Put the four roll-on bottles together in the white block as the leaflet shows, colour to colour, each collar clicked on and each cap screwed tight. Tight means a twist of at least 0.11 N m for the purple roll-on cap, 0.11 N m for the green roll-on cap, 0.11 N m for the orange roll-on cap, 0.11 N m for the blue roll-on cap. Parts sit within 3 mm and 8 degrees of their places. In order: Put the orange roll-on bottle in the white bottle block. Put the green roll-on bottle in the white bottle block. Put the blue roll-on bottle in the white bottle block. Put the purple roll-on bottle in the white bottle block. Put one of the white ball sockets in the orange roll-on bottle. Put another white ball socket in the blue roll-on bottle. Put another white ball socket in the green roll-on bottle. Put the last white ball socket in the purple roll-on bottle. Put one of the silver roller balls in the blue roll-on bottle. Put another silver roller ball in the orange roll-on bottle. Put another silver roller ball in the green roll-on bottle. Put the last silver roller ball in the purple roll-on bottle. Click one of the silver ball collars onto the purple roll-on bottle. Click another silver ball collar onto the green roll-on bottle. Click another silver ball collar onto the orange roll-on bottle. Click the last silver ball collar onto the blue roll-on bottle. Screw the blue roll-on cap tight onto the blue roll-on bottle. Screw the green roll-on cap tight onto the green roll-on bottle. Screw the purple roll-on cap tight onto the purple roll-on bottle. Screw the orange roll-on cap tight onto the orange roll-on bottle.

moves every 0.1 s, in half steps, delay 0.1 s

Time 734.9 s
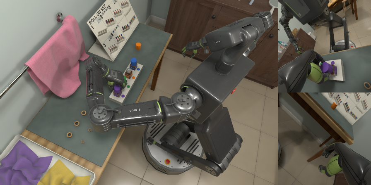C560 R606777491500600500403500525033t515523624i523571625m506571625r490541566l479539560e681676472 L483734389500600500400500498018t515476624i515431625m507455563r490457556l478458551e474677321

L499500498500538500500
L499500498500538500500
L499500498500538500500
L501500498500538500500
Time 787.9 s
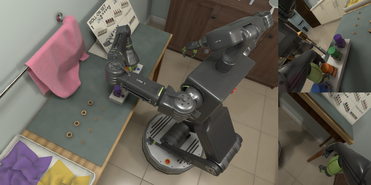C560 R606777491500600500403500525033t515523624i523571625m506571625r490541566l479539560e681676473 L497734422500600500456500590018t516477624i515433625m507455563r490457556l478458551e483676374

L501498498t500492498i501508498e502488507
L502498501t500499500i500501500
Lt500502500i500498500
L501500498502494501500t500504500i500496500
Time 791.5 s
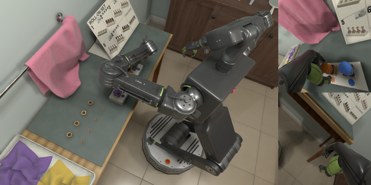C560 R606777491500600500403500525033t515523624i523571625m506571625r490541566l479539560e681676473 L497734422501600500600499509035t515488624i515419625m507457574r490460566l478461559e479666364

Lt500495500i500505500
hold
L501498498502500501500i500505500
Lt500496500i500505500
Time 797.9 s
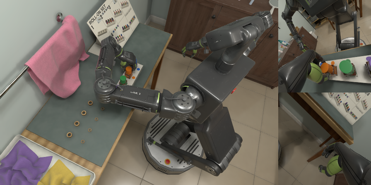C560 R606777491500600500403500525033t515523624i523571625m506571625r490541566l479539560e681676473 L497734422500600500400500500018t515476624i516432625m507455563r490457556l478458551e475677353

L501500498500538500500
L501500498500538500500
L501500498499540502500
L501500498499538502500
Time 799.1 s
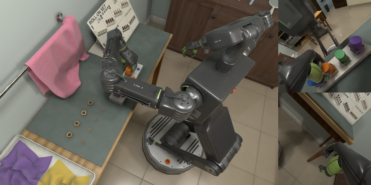C560 R606777491500600500403500525033t515523624i523571625m506571625r490541566l479539560e681676473 L497734422500600500416500554018t518476624i515432625m507455563r490457556l478458551e479678366

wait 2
L501498496500504500500
L501498496500508500500
L501498496500510500500t496487497i503514497
L501498496502512501500
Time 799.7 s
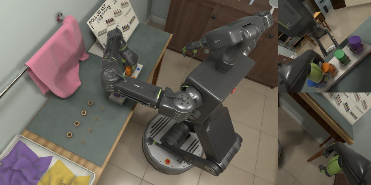C560 R606777491500600500403500525033t515523624i523571625m506571625r490541566l479539560e681676473 L497734422500600500417500557018t517476624i515432625m507455563r490457556l478458551e479678366

L501498496500512500500
L501498498500510500500
L501500498500508500500
hold
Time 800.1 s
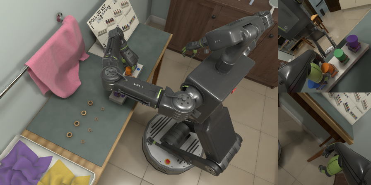C560 R606777491500600500403500525033t515523624i523571625m506571625r490541566l479539560e681676473 L498734422500600500422500562018t517477624i515432626m507455563r490457556l478458551e480678367

L501498496500504500500t495486497
L501498496500504500500
L501498498500504500500
L501498498500504500500
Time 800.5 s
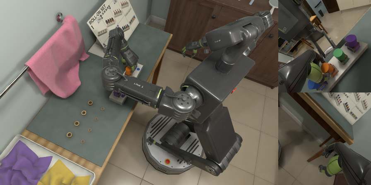C560 R606777491500600500403500525033t515523624i523571625m506571625r490541566l479539560e681676473 L498734422500600500423500564018t517477624i515432626m507455563r490457556l478458551e480678368

L501500496500506500500
hold
L501498496500504500500
L501498496500504500500t494487496i502513496
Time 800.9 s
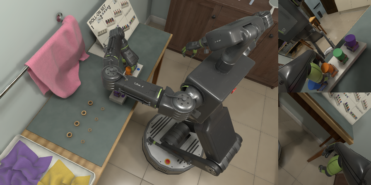C560 R606777491500600500403500525033t515523624i523571625m506571625r490541566l479539560e681676473 L498734422500600500425500566018t517477624i515432626m507455563r490457556l478458551e480678368

L501500496502506501500
hold
L501498498
hold
hold
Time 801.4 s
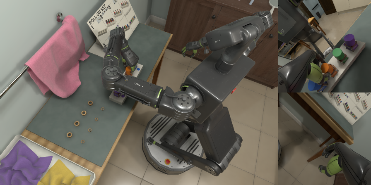C560 R606777491500600500403500525033t515523624i523571625m506571625r490541566l479539560e681676473 L498734422500600501427499568018t516477624i515433625m507455563r490457556l478458551e480678368

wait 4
Lt496490498i502509498
Lt499497500i501503500
Lt500501500i500499500
Lt500503500i500497500
Lt500505500i500494500m500500501
Lt499510500i500488500m500501505r500502503l501502503
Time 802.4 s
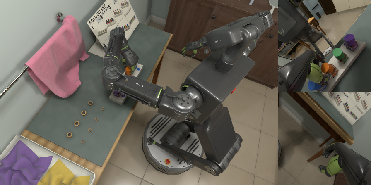C560 R606777491500600500403500525033t515523624i523571625m506571625r490541566l479539560e681676473 L498734422500600501427499568022t517480624i515430625m507455563r490457556l478458551e480678368

Lt499507500i500490500m500502507r500502506l500502505
Li500494500m500502508r500501504l500501504
Lt499500500m499500506r500500503l500501502
Lt499500500m499500504r500500502l500500502
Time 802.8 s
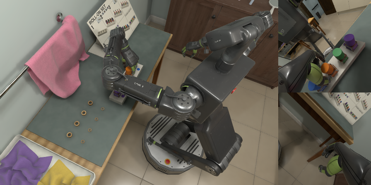C560 R606777491500600500403500525033t515523624i523571625m506571625r490541566l479539560e681676473 L498734422500600501427499568034t516487624i515420625m507457571r490459561l478460555e480678368

hold
Lr500500502
Lm500500501r500500502l500500502
Lr500500502
L501496498r500500502
L501486498r500501502l501500502
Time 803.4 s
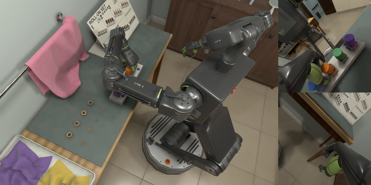C560 R606777491500600500403500525033t515523624i523571625m506571625r490541566l479539560e681676473 L498734422500600501427499568034t515487624i515419626m506457574r490459564l478461558e480678368

L501476496e499482502
Re498502501 L501462496e499466502
L501456496e501460502
L501462498
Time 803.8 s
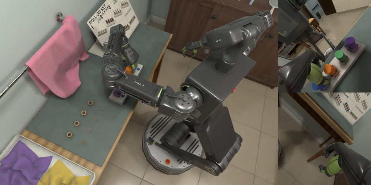C560 R606777491500600500403500525033t515523624i523571625m506571625r490541566l479539560e681676473 L498728422499600501427499568034t515487624i515419626m506457574r490460566l479461560e480674368

L501472498
L501486498
hold
hold
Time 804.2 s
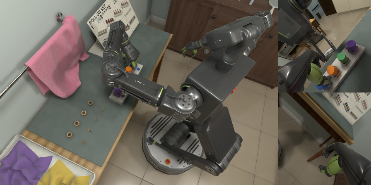C560 R606777491500600500403500525033t515523624i523571625m506571625r490541566l479539560e681676473 L498724422500600501427499568034t515487624i515419626m506457574r490460566l479461560e480670368

L501490496500496500500t500507500i500493500
L501480496500492500500t500519500i500481500
L503466495500484500500t500524499i500479499
L508458492499476498500i500483498e494478482
L511460488501472498500i500492498
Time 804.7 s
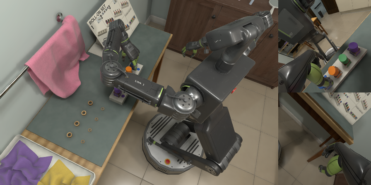C560 R606777491500600500403500525033t515523624i523571625m506571625r490541566l479539560e681676473 L498720422499600500423499563059t515503625i515403626m506457574r490460566l479461560e480668367

L513466483500468500500
L513474481500466500500t500501500
L512478478500466500500
L512482478501466498500
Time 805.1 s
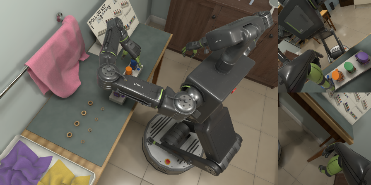C560 R606777491500600500403500525033t515523624i523571625m506571625r490541566l479539560e681676473 L501713419500600500410500544072t515512623i515395624m506457574r490460566l479461560e477665360

L512484476501466498500e490490452
L512484476500466500500
L514484477500466500500
L516482477501466498500
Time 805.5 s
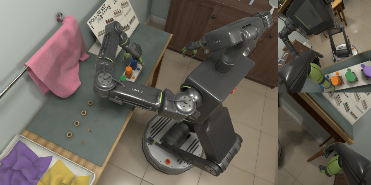C560 R606778491500600500403500525033t515523624i523571625m506571625r490541566l479539560e681676472 L504709414500600500402500519072t515512623i515395624m506457574r490460566l479461560e475663349

L514484477501466498500
L515484475500466500500
L515484475500466500500e499486448
L512484476500466500500
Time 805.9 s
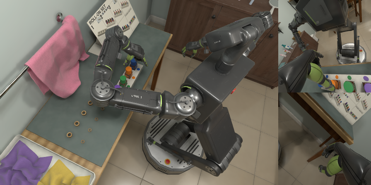C560 R606777491500600500403500525033t515523624i523571625m506571625r490541566l479539560e681676472 L507706410500600500400500493072t515512623i515395624m506457574r490460566l479461560e474662339

L512486478500466500500
L514486479500466500500
L516486477502466499500
L516486477502466499500
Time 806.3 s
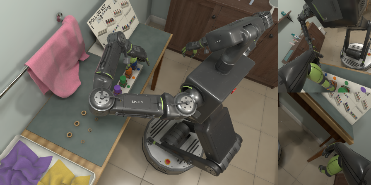C560 R606777491500600500403500525033t515523624i523571625m506571625r490541566l479539560e681676473 L510703406500600499405500468072t515512623i515395624m506457574r490460566l479461560e474660328

L516486477500466500500
L516486477500466500500e510488453
L514486477500466500500
L511486480500470500500
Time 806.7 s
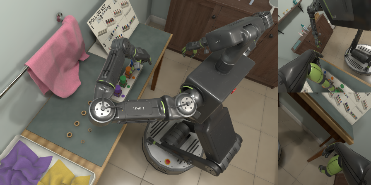C560 R606777491500600500403500525033t515523624i523571625m506571625r490541566l479539560e681676473 L514700401500600500417500445072t515512623i515395624m506457574r490460566l479461560e476658318

L510488484500474500500
L509492488500482500500
L504496493500490500500
L501498496
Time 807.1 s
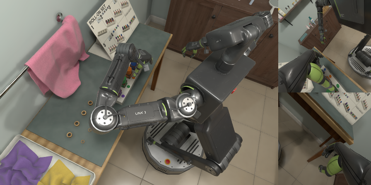C560 R606777491500600500403500525033t515523624i523571625m506571625r490541566l479539560e681676473 L516698398500600500429500429072t515512623i515395624m506457574r490460566l479461560e478657311

hold
L501498498500500500500
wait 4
L498500499
hold
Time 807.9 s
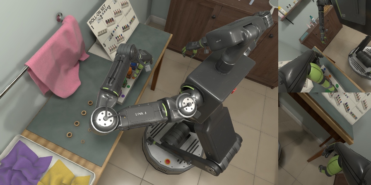C560 R606777491500600500403500525033t515523624i523571625m506571625r490541566l479539560e681676473 L516698398500600500430500428072t515512623i515395624m506457574r490460566l479461560e478657310

hold
hold
hold
hold
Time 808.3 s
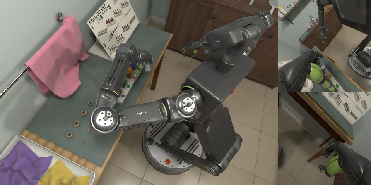C560 R606777491500600500403500525033t515523624i523571625m506571625r490541566l479539560e681676473 L516698398500600500430500428072t515512623i515395624m506457574r490460566l479461560e478657311

hold
hold
hold
hold
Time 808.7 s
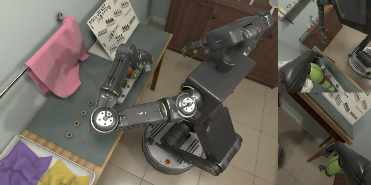C560 R606777491500600500403500525033t515523624i523571625m506571625r490541566l479539560e681676473 L516698398500600500430500428072t515512623i515395624m506457574r490460566l479461560e478657311

done
